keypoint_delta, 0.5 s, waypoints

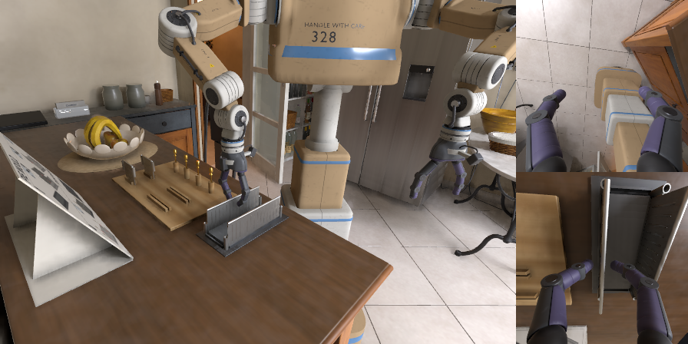R -55 411 704, 3 100 -4, 72 -5 -69, 25, tips 0 -22 146, 0 20 146. L 482 350 666, 0 100 0, -98 0 -19, 113, tips 0 65 146, 0 -65 147. Base. Camera 481, 1 42 91, 100 -3 0

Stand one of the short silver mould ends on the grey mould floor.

R463437521496499495505499506t500500500i500501501 L500500500505500501496500500i500500500 B500500500
